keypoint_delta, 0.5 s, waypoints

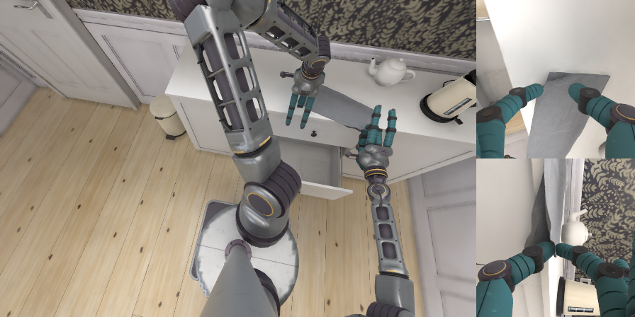R 655 852 497, 19 15 97, 3 -99 15, 0, tips 0 -17 230, 37 142 224, 0 10 231, -37 124 232. L 333 803 676, 18 94 28, 25 -32 91, 45, tips 0 38 232, 37 -162 209, 0 -35 234, -37 -164 206. Camera 1735, 0 93 37, 100 0 0

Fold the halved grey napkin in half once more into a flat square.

R500501501500500500500500500t500507497i500500500m500491496r500500500 L507524475515484517513498513i500497498m500500500r500500501
